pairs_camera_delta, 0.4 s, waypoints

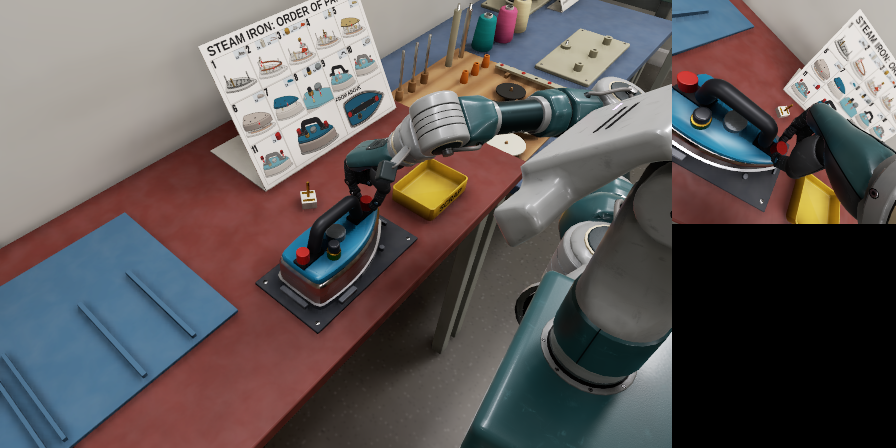R 52 -43 871, 1 67 74, -80 -44 41, 7, tips 16 31 124, 16 61 125, 7 45 63, -10 43 55, -22 42 50. Base. Camera 707, 0 -69 -72

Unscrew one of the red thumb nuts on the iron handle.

position x=+0 y=+0 z=+0 rotation rx=+0.0 ry=-9.6 rz=-10.3 grip=-7 thumb thumb_x=-2 thumb_y=+8 thumb_z=-2 index index_x=+1 index_y=-9 index_z=-3 middle middle_x=+0 middle_y=+0 middle_z=+0 ring ring_x=+0 ring_y=+0 ring_z=+0 little little_x=+1 little_y=-1 little_z=+1 | base forward=+0 left=+0 turn_left=+0.0
